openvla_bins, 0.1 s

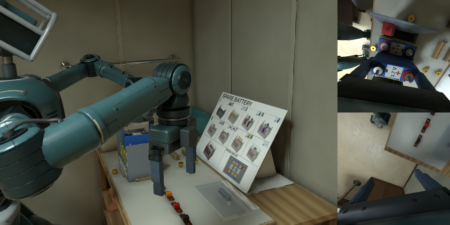R 15 137 656, 4 97 23, 57 -21 79, 110. L -123 104 1200, 0 98 22, 94 -7 33, 100. Base. Camera 1289, -5 -97 -23

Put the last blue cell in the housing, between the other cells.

128 128 128 128 128 128 255 128 129 129 129 128 127 208 128 128 128
